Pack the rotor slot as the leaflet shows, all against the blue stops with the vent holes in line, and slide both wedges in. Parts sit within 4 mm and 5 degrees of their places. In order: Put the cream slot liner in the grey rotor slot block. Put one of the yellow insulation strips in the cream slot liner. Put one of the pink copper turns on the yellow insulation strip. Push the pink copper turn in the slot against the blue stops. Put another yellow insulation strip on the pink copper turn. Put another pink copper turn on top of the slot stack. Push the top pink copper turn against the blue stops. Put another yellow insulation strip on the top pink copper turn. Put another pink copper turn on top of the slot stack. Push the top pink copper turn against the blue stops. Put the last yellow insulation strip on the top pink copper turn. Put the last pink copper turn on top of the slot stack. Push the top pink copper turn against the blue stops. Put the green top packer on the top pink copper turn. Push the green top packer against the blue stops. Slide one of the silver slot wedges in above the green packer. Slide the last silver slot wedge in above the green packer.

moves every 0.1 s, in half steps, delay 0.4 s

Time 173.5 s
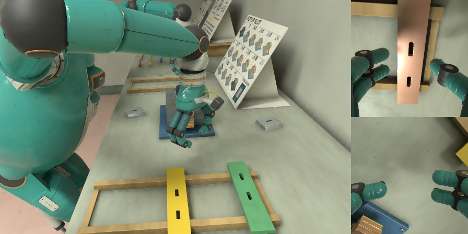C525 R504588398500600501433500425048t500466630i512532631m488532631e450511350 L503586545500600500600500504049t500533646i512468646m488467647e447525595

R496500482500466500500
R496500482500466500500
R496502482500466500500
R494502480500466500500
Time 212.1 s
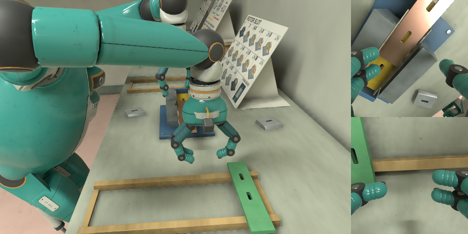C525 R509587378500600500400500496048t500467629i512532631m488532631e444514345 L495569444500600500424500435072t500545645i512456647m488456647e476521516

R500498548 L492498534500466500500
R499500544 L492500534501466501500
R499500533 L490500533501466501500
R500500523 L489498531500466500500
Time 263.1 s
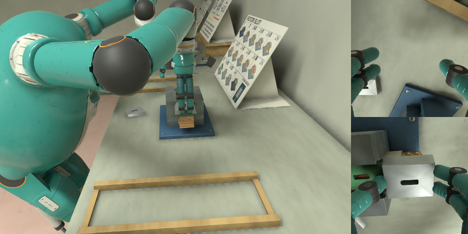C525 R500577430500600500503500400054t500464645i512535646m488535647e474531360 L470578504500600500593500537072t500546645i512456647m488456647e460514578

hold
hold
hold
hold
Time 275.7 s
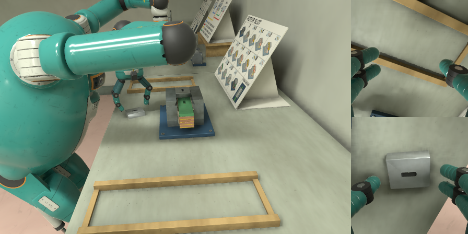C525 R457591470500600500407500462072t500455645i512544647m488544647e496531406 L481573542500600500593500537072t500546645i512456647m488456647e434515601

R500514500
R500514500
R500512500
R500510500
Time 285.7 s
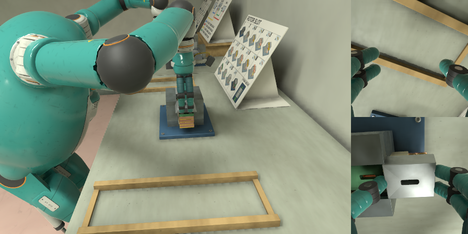C525 R500577432501600500503500400054t500465645i512536646m488536646e476530362 L481574542500600500593500537072t500546645i512456647m488456647e434515601

hold
R499498504
R500498508
R499498510
R499498510
R497500511
R499500513
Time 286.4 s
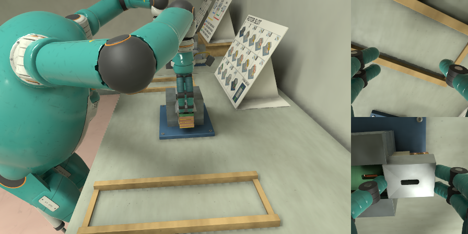C525 R500577433501600500503500400054t500465645i512536646m488536646e477531363 L481573542500600500593500537072t500546645i512456647m488456647e434515601

R499500510
R499500510
R499498510
R499498510
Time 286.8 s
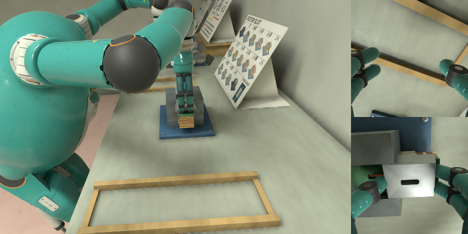C525 R500577435501600500503500400054t500465645i512536646m488536646e478531364 L481574542500600500593500537072t500546645i512456647m488456647e434515601

R499498510
R499498510
R500498508
R500498508
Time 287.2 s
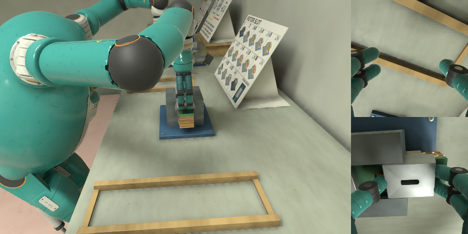C525 R500577437501600500503500400054t500465645i512536646m488536646e480532366 L481574542500600500593500537072t500546645i512456647m488456647e434515601

R500498506
R499500504
hold
hold
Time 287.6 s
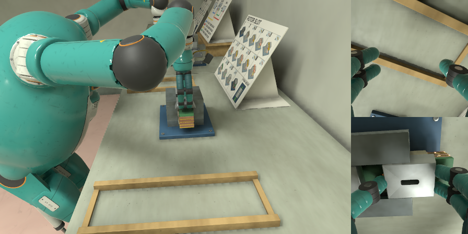C525 R500577439501600500503500400054t500465645i512536646m488536646e481532368 L481574542500600500593500537072t500546645i512456647m488456647e434515601

hold
Rt500512498i500491499m500491499
Rt500499500i500499500m500499500
Rt500499500i500501500m500501500
Rt500498500i500503500m500503500
Rt500497500i500504500m500504500
Rt500497500i500504500m500504500
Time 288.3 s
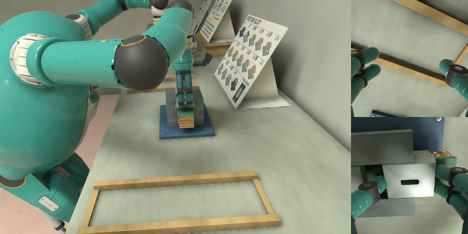C525 R500577440501600500503500400055t500464645i512536646m488536647e481532368 L481574542500600500593500537072t500546645i512456647m488456647e434515601

Ri500502500m500502500
Rt500498500
Rt500498500
hold
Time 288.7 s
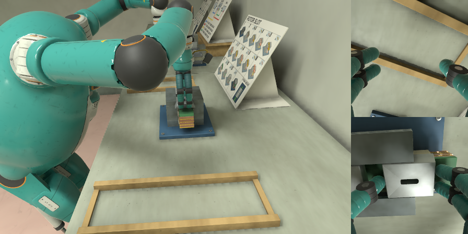C525 R500577440501600500503500400061t500461645i512539646m488539647e481532368 L481574542500600500593500537072t500546645i512456647m488456647e434515601

hold
R500500500501502501500
R500498500504502501500
R501498499507500501500
R500496497511498500500
R500496497514500500500
R500496497516500501500
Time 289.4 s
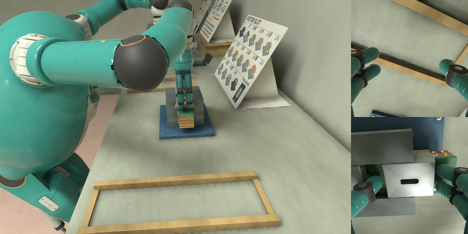C525 R500577440500600501503501400065t500458645i512540646m488540647e481532368 L481574542500600500593500537072t500546645i512456647m488456647e434515601

R501494499516500501500
R503494497516500501500
R500494497516500501500
R500496497516500501500
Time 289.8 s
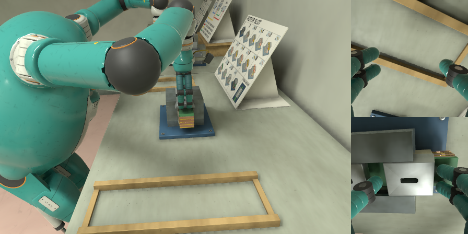C525 R500576439500600510503510401065t500458645i512540646m488540647e478532364 L481573542500600500593500537072t500546645i512456647m488456647e434515601

R500498503
R501498507504500499500
R501498510
R500500511
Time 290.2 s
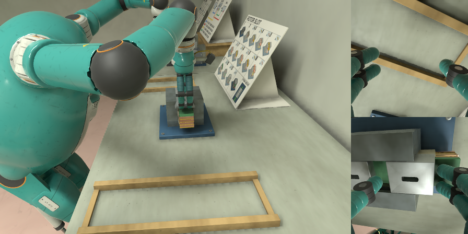C525 R500575439499598521503521402065t500458645i512540646m488540647e474532359 L481574542500600500593500537072t500546645i512456647m488456647e434515601

R500500511
R500500511
R499500513
R499500513
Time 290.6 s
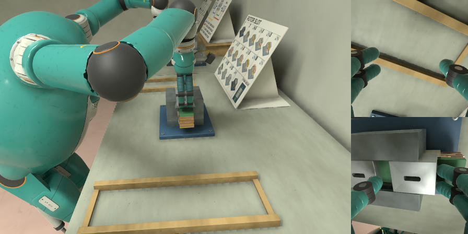C525 R500575441499597525503525403066t500458645i512540646m488541647e473532358 L481574542500600500593500537072t500546645i512456647m488456647e434515601

R499500510
R500500508
R500500508
hold
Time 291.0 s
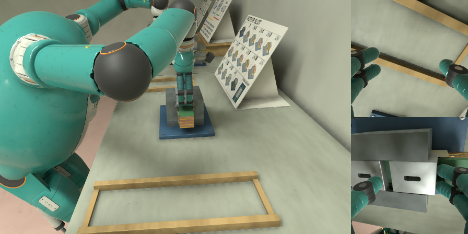C525 R500575443499597525503525403066t500458645i512540646m488541647e475533360 L481574542500600500593500537072t500546645i512456647m488456647e434515601

R501500504
R500500506
hold
R500502503
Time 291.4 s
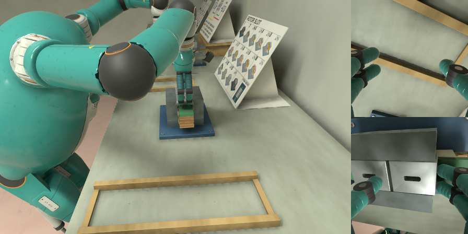C525 R500575445499597525503525403066t500458645i512540646m488541647e476534362 L481574542500600500593500537072t500546645i512456647m488456647e434515601

hold
R499500501
hold
hold
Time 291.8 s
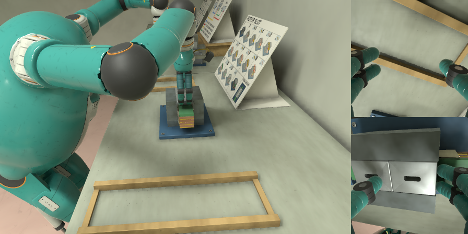C525 R500575446499597525503525403066t500458645i512540646m488541647e477534362 L481574542500600500593500537072t500546645i512456647m488456647e434515601

hold
R501498499
R501496496
R501494493
R500490489
R500480483497500500500
R500470480494500500500
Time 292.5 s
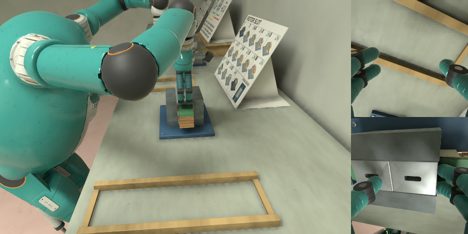C525 R500575446499597525503525403066t500458645i512541646m488541647e477534362 L481574542500600500593500537072t500546645i512456647m488456647e434515601

R501460479490500501500e497470500
R501456476487498501500t500496500i500504500m500504500e501468507
R501458470487500499500t500487500i500513500m500512500e499476504
R503466463489500500500t500483500i500517500m500517500
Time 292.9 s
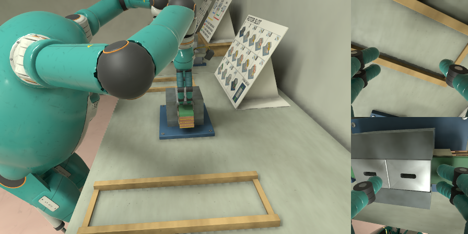C525 R500571443499597523503523403066t500458645i512541646m488541647e475531361 L481573542500600500593500537072t500546645i512456647m488456647e434515601

R504478450492500500500t500487500
R505488441494500500500
R504492436494500500500
R504492436493500499500
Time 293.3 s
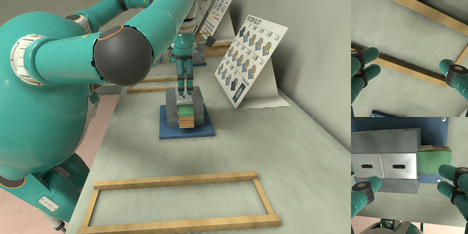C525 R500562437500599515503515401080t500451646i512548647m488548647e474526361 L481573542500600500593500537072t500546645i512456647m488456647e434515601

R504492436492500500500
R507492436
R508494435494500500500
R507496433493500499500
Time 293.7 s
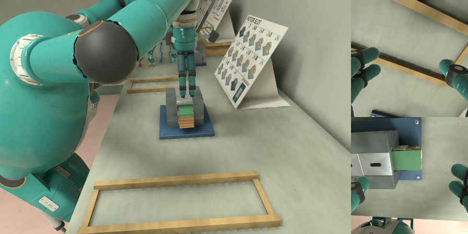C525 R501560426499599511503511401099t500441645i512558647m488558647e469524356 L481574542500600500593500537072t500546645i512456647m488456647e434515601

R505494435493500499500
R507492439494500500500
R505492446494500500500
R504494453494500500500
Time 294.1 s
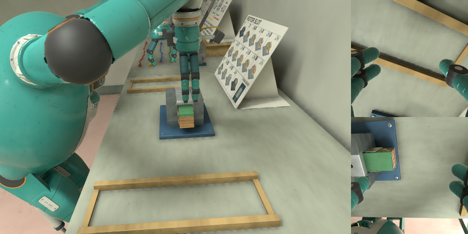C525 R503558410500600506503506400100t500441645i512558647m488558647e459521349 L481574542500600500593500537072t500546645i512456647m488456647e434515601

R503494466
R501496479497500500500
R501500490
R500502497
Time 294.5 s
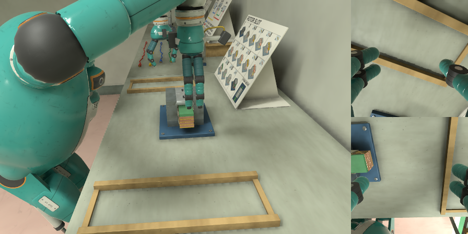C525 R504557399500600502503502400100t500441645i512558647m488558647e453520346 L481574542500600500593500537072t500546645i512456647m488456647e434515601

hold
hold
hold
hold
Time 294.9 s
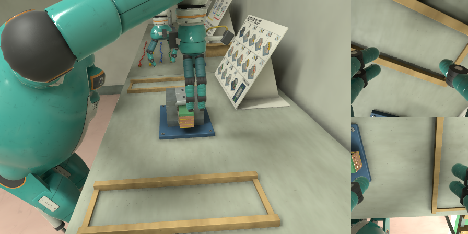C525 R504556393500600500503500400100t500441645i512558647m488558647e451519345 L481573542500600500593500537072t500546645i512456647m488456647e434515601

hold
hold
hold
hold
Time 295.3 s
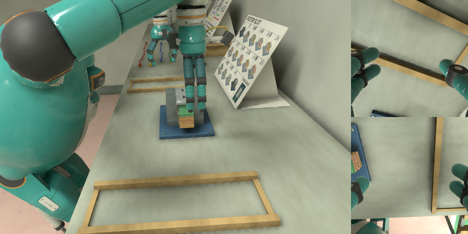C525 R504556393500600500503500400100t500441645i512558647m488558647e451519345 L481573542500600500593500537072t500546645i512456647m488456647e434515601

hold
hold
hold
hold
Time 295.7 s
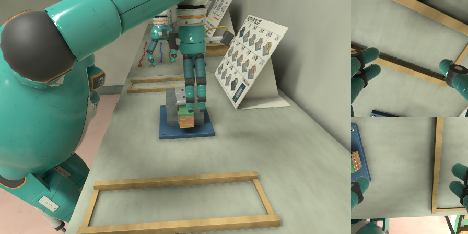C525 R504556393500600500503500400100t500441645i512558647m488558647e451519345 L481573542500600500593500537072t500546645i512456647m488456647e434515601

done
